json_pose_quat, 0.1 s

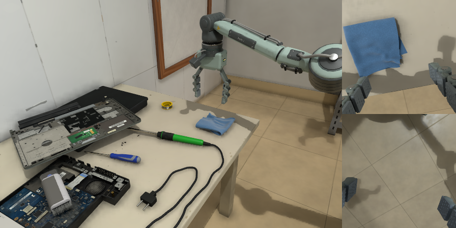R 548 90 189, 0 0 -100, 0 100 0, 116. L 574 663 85, 2 -1 -100, 70 71 0, 90. Camera -154 906 465, 85 -12 -50, -17 -98 -5
{"right": {"position": [0.548, 0.090, 0.189], "rotation": [0.000, 0.000, -1.000, 0.000], "gripper": 0.116}, "left": {"position": [0.574, 0.663, 0.085], "rotation": [0.009, 0.381, 0.925, -0.002], "gripper": 0.090}}

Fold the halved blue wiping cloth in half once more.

{"left": {"position": [0.574, 0.663, 0.081], "gripper": 0.050}}
